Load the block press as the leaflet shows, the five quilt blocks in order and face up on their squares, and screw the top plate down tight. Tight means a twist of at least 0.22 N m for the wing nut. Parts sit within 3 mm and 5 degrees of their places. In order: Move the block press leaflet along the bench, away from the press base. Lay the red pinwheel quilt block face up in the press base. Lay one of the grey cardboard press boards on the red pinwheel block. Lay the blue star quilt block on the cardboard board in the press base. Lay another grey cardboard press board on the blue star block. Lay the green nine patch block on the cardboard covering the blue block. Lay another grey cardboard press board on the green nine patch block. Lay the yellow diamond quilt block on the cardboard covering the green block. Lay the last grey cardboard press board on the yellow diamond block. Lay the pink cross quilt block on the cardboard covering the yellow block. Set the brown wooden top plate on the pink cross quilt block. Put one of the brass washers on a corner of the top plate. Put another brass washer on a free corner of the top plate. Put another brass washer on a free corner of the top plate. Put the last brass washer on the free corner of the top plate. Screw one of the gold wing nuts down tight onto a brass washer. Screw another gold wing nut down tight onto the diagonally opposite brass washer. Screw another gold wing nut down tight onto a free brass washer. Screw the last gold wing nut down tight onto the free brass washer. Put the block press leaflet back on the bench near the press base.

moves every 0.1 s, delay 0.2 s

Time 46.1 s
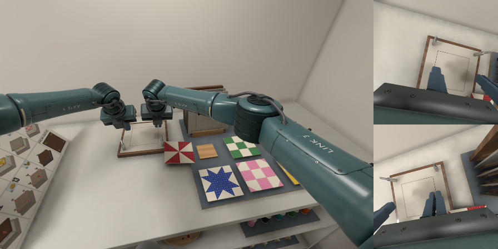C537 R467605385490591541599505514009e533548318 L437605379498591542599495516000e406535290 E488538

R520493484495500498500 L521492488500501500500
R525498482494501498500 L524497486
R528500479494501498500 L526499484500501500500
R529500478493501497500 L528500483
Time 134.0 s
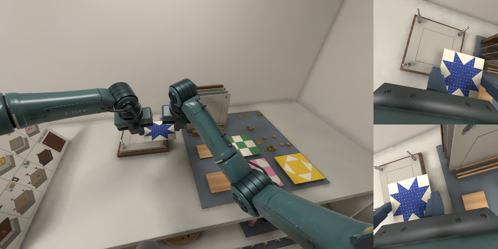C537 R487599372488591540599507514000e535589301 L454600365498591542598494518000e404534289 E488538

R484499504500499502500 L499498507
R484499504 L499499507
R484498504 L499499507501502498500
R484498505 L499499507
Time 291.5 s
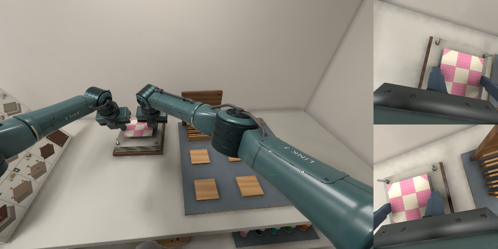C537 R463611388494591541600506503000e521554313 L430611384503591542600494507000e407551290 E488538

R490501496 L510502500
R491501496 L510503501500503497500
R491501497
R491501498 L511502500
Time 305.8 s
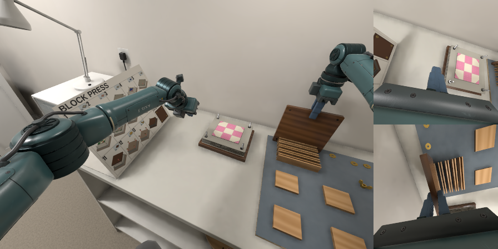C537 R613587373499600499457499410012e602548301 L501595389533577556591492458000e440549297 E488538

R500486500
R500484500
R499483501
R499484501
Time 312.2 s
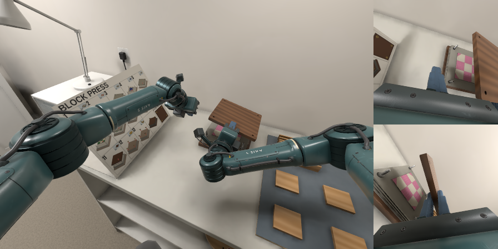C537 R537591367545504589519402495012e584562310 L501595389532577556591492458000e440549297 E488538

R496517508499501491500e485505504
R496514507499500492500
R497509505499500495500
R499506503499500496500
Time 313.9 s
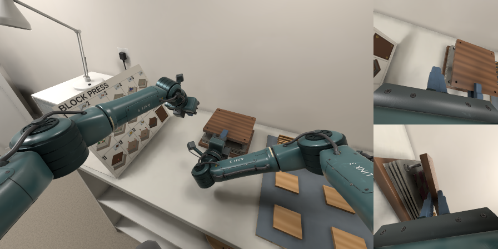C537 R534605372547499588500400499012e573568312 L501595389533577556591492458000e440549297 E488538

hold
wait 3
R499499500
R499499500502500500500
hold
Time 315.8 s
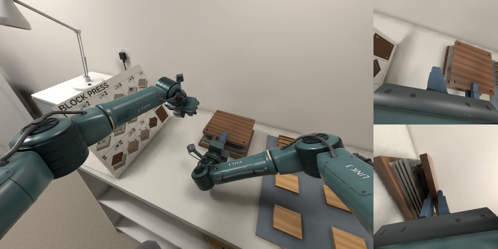C537 R534608373547498588500400498012e573570311 L501595389533577556591492458000e440549297 E488538

R500499500500500499500
R499500500499500499500
hold
R500501500
R500502500
R500503500
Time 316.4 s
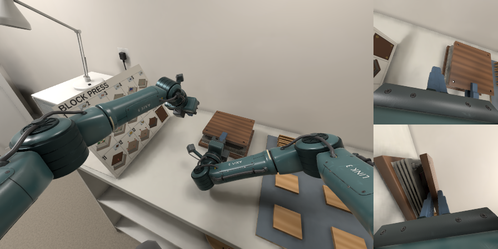C537 R534608373547499588499400500012e572570311 L501595389533577556591492458000e440549297 E488538

R500503500
R500502500
R500501499
hold
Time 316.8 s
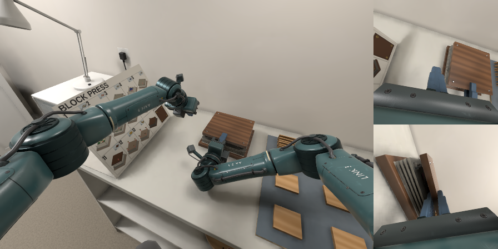C537 R534609373547499588499400499012e572571311 L501595389533577556591492458000e440549297 E488538

R500500500
hold
hold
hold
R500500499500500500515
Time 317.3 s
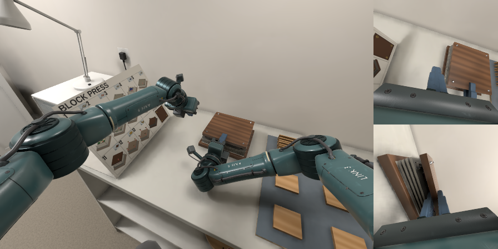C537 R534610373547499588499400499012e572571311 L501595389533577556591492458000e440549297 E488538

R500500499500500500504
hold
hold
R499500499
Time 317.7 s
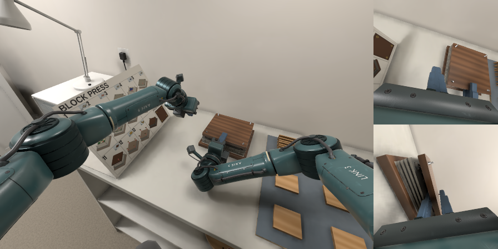C537 R534610373547499588500400500017e572571311 L501595389533576556590492458000e440549297 E488538

R499500497
R498500495
R497500494
R496500493
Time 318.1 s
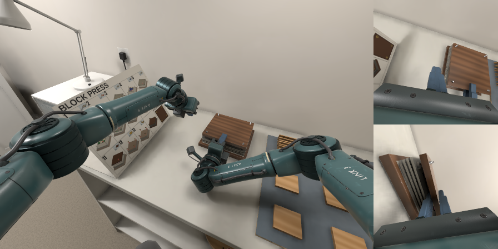C537 R534610372547499588499400499016e572571311 L501595389533577556591492458000e440549297 E488538

R495500492
R495500492
R495500493
R496500492e496499501
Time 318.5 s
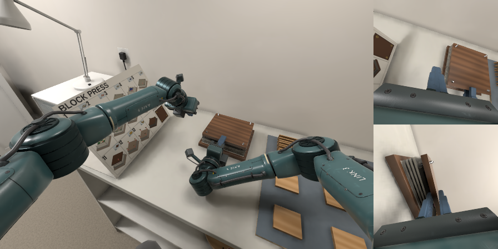C537 R532610369547499588499400499016e571572311 L501595389533577556591492458000e440549297 E488538

R496500491
R495500491
R495500492
R496500493
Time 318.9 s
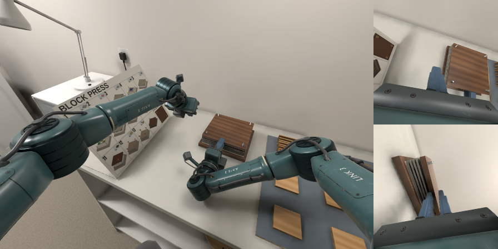C537 R531610365547499589499400500016e570572311 L501595389533577556591492458000e440549297 E488538

R497500495
R498500497
hold
hold
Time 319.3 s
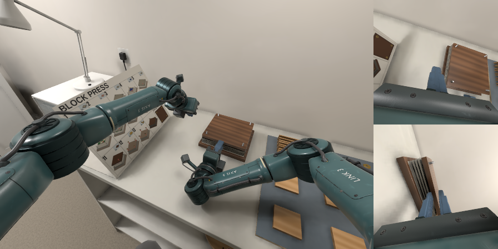C537 R529610363547499588499400500016e569573311 L501595389533577556591492458000e440549297 E488538

hold
R501498500498500501500 L500499497
R502495499496500502500 L499498493
R504491498493500503500 L498496488
R505488497490500505518 L498494483
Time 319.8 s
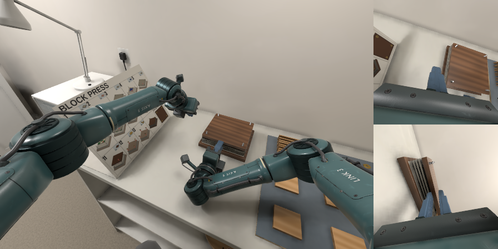C537 R529610363547501588500400501016e569573311 L501595389533577556591492458000e440549297 E488538

R506486497488500506500 L498493478
R507486497486500506500 L497492476
R510487497486500506500 L494492476499499500500
R513489496487500507500 L491493475499498501500
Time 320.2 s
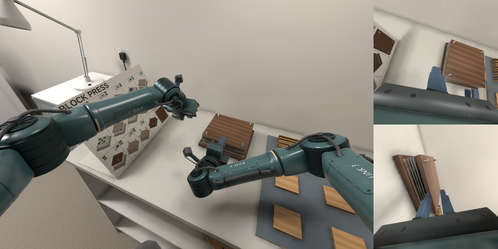C537 R531606362546516587507401514029e576568311 L500593382532576556591492458000e431548297 E488538

R519490494487500507500 L485494473498497502500
R526492493486500507500e534481487 L478494470497496503500
R531493494485500507500 L473494469496495503500
R534493494486500508500 L471494468496494503500
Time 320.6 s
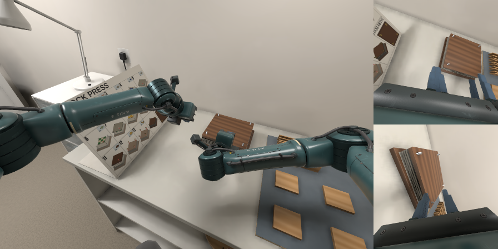C537 R537601360543538582516407534034e587562308 L496590371530577556592493461000e420544295 E488538

R535494493486499508500 L470494467496493504500
R536494492486499507500 L470494467495493504500
R536495491485499507500 L471493467495494504500
R535495491486500508500 L471494469495494503500
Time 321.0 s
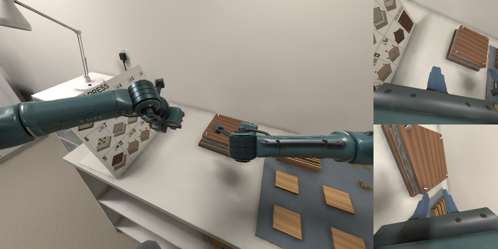C537 R551598357537559572526419553034e603554299 L484587357521581554595495470000e407541290 E488538

R534496493487500507500 L471494472496493503500
R534498494488499506500 L471494475496493503500
R537501497488500506500 L470495478496494502500e479491484
R540504500489500506500 L468497480496494502500
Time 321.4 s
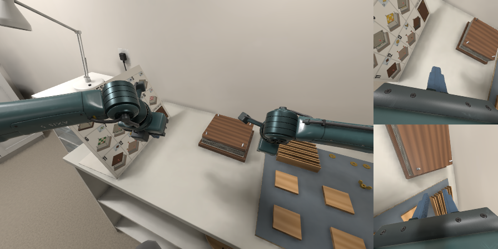C537 R566596354529576558533435569034e616547285 L472585343512585551598498479000e396538284 E488538

R542507501489500505500 L467497482497493501500
R543509501490500504500 L467497484497493500500
R544509502490500505500 L467498484497493500500
R544509502490500505500 L468500484497493500500
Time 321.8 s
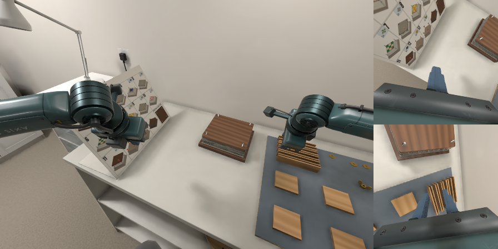C537 R583598353522587544538451579034e623544273 L458583334506588548599500489000e386535277 E488538

R544509503490500504500 L468500484497493500500
R544509503490500504500 L468500484497493501500
R545509503490500504500 L468499484497493501500
R545508502491500504500 L468498484497493500500e484497473
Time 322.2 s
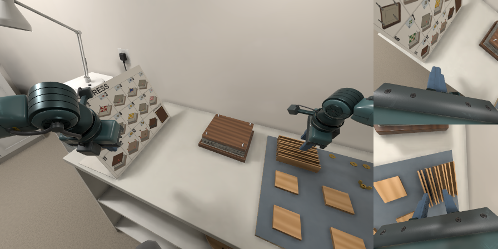C537 R602602354515594530541466585034e625542268 L444582327501589545600499499000e377536267 E488538

R545508502491500505500 L467498483497493500500
R544508502490500505500 L467498482497493500500
R541507502490500504500 L469499484497494500500
R536506503492500503500 L472499486498494500500
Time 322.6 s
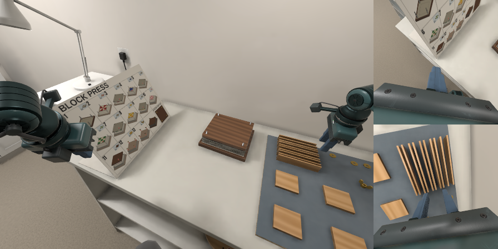C537 R622605355508598516542482589034e624543271 L430581320496591541600500510000e370534255 E488538

R531505503493500502500 L477499488498495500500
R524505502495500502500 L482499490498496500500
R515503502497500501500 L488499495
R507501501e495495508 L494499498
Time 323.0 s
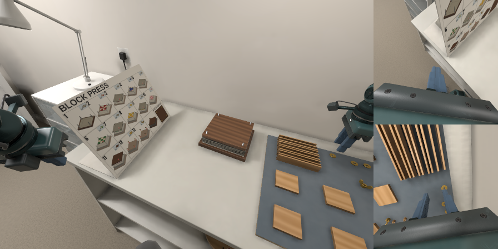C537 R637608356502600503543496590034e619546281 L418580314493592538598500518000e365535244 E488538

hold
hold
hold
hold
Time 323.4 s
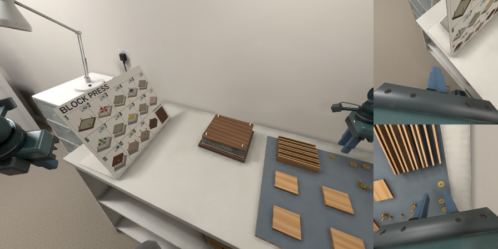C537 R641610357501600501543499590034e616547285 L415581312493593537598500520000e364536240 E488538

hold
hold
R501500499
R503500497499501500500 B500500502
R505500495 B500500504
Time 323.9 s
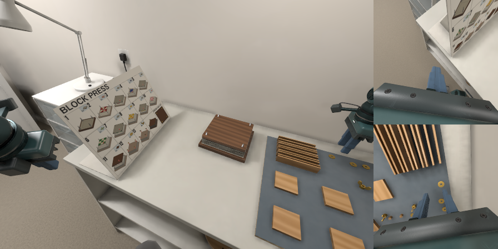C537 R641611357501600501543499590034e616547285 L415581312493593536598500520000e364536240 E488538

R506500494500501500500 B501500506
R508500491500502500500 B501501508
R510500488500502500500 B501501510
R512500486500502500500 B501501512
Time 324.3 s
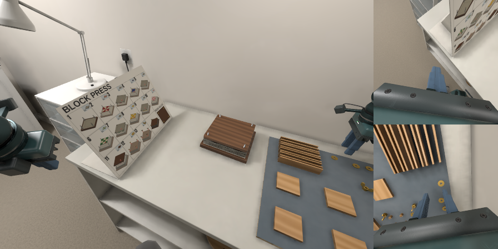C537 R644611354501600500544499590034e617547284 L415581312493593536598500520000e364536241 E488538

R514500484500503500500 B501501514
R516500483500503500500 B501501516
R517500480500503500500 B501501517
R518500478500504500500 B501501519
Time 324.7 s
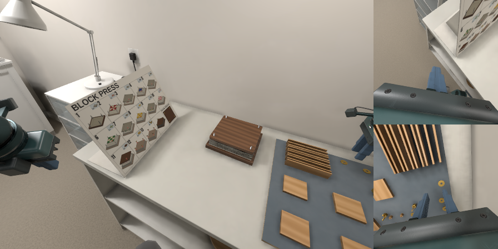C537 R649611348501600500548500588034e620546278 L415581312493593536598500520000e365536241 E488538

R519500477500505500500 B502501520
R519500475500504500500 B502501521
R519500474500504500500 B502502522
R520500472500505500500 B501502523
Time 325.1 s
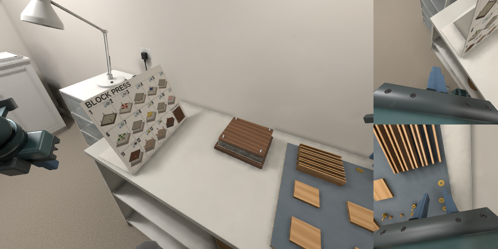C537 R657611338501600500553499585034e624545271 L415581312493593536598500520000e365536241 E488538

R520499471500505500500 B502502523
R520500470500505500500 B502501523
R520501470500505500500 B502501524
R519500469500505500500 B502502525
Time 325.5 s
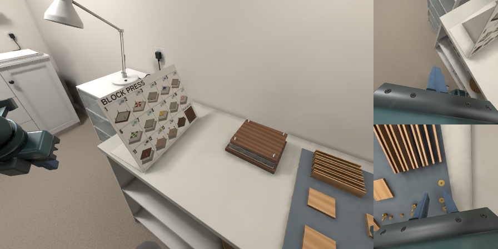C537 R666610326501600500559499581034e627542263 L415581312493593537598500520000e365536242 E488538

R519499469500505500500 B502502524
R517499469500504500500 B502502524
R517500470500504500500 B501501523
R516500470499505500500 B501501522
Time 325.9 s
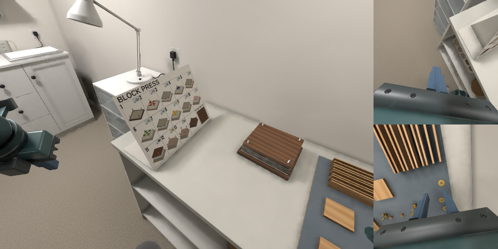C537 R674610313501600500565499576034e628538255 L415582312493593536598500520000e365536242 E488538

R515500471500505500500e501497486 B502501522
R513500472500504500500 Le500500501 B502502521
R512500474500504500500e501497487 B502502519
R512499475500504500500 B501501518
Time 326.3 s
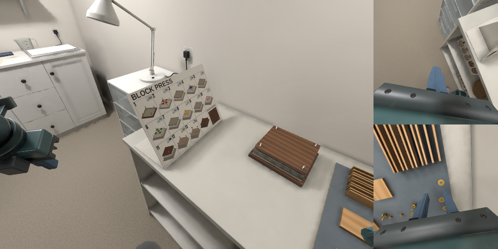C537 R681610300501600500570499572034e629534248 L415580312493593536598500520000e365535241 E488538

R509501477500503500500 B501501517
R509500479500503500500 B501501515
R507500482500503500500 B501501513
R506500484 B501501512
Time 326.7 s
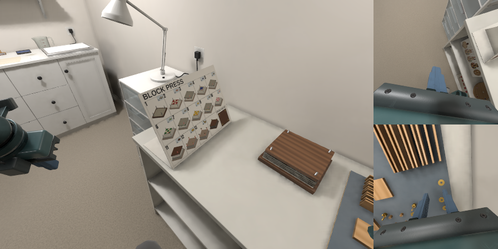C537 R685611290501600500573499568034e629534243 L415581312493593536598500520000e364537241 E488538

R505500487500502500500 B501500510
R504500490 B501500508
R503500493 B500500505
R502500495 B500501503
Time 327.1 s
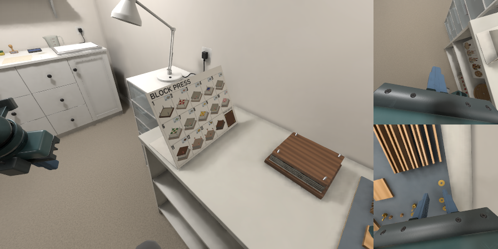C537 R688610283501600500576499565034e629533241 L415581312493593536598500520000e365537241 E488538

hold
hold
hold
hold
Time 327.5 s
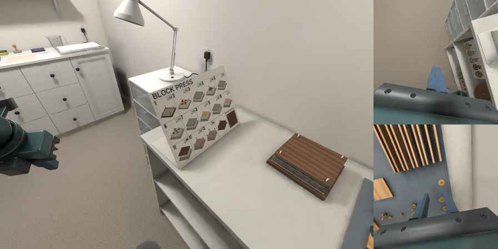C537 R689610282501600500576499565034e629533240 L415581312493593536598500520000e364537241 E488538

hold
E498500
E483501
E455502
E420504
E389505
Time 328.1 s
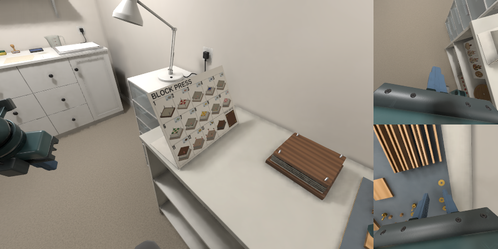C537 R688610285501600500575499567034e628533243 L414581311492593536598500522000e364537238 E488538

E370506
E366506
E377505
E403504
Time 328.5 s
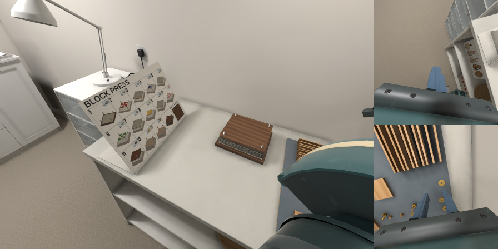C538 R649610356501600501542499591034e611532294 L387581272478593530581500558000e370536185 E464539

E439502
hold
hold
hold
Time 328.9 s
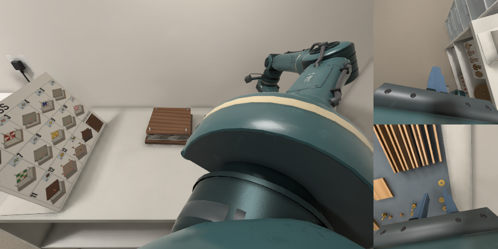C539 R576610410501600501498499600034e570532338 L378580219467593517547500588000e401536134 E438540

hold
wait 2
R500504502
R499509505
R497514508
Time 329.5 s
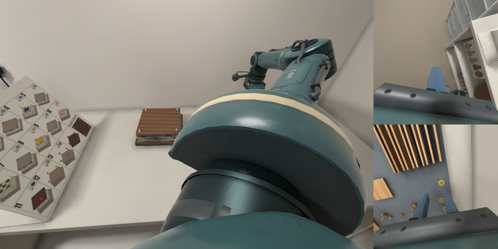C539 R568610413501600501494499600034e565532341 L379580214467593516543500590000e405536130 E436540

R497517510
R497520509
R498521507
R499519504
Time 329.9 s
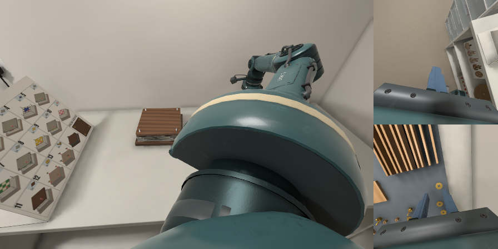C539 R568615416500600501494499600034e560536345 L379580214467593516543500590000e405536130 E436540

R500516502
R501511502
R501507501
hold
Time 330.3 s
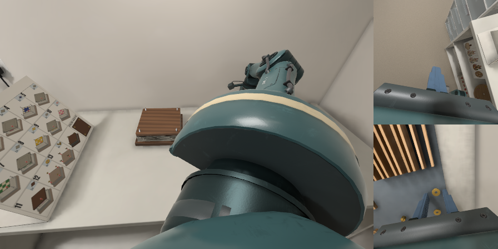C539 R567623418500600501494499600034e554541349 L379580214467593516543500590000e405536130 E436540

R500501500
hold
hold
hold
hold
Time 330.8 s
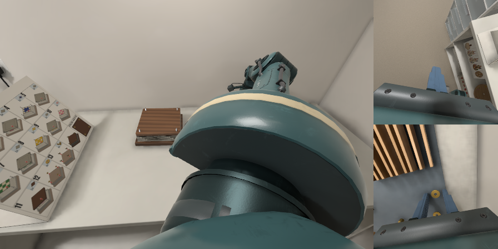C539 R567625419501600501494499600034e552542350 L379580214467593516543500590000e405536130 E436540

R499501500
hold
R499502499
hold
R500501500
R500501500
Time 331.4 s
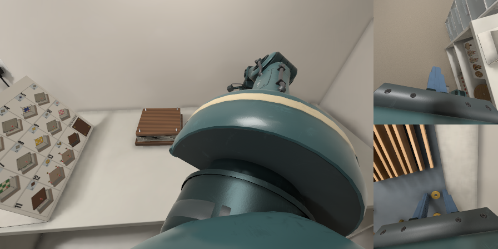C539 R567626418501600501494499600034e552542350 L379580214467593516543500590000e405536130 E436540

R500502500
hold
R500500500
hold
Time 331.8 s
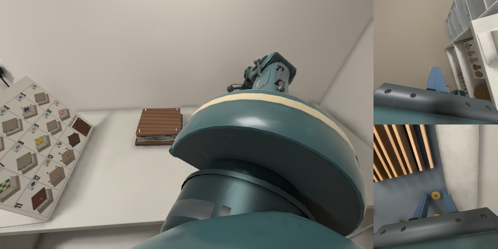C539 R567626418501600501494499600034e551542350 L379581214467593516543500590000e405536130 E436540

hold
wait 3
R501500500500500500494
hold
R500501500500500500494
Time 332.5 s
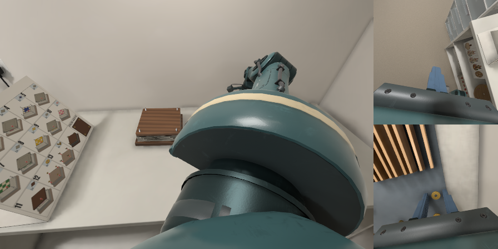C539 R567626418501600501494499600034e551542350 L379580214467593516543500590000e405536130 E436540

R499501500500500500494
R499501500500500500494
R500501500500500500494
hold
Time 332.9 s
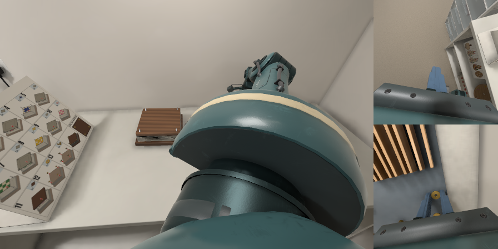C539 R567626418501600501494499600020e551542350 L379581214467593516543500590000e405536130 E436540

hold
R500501500500500500494
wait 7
R500498501
R500495501
R499490499
R496485498
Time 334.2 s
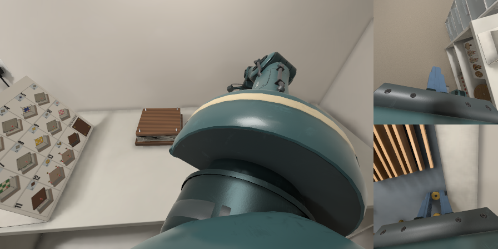C539 R567626419501600501494499600020e551542350 L379580214467593516543500590000e405536130 E436540

R491479499
R485474499
R476474498
R467478498
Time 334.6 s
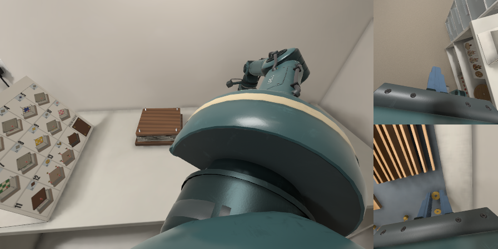C539 R564618418501600501494499600020e557539347 L378580214466593516543500590000e405536130 E436540

R459485498
R453490498
R452492497
R454493496
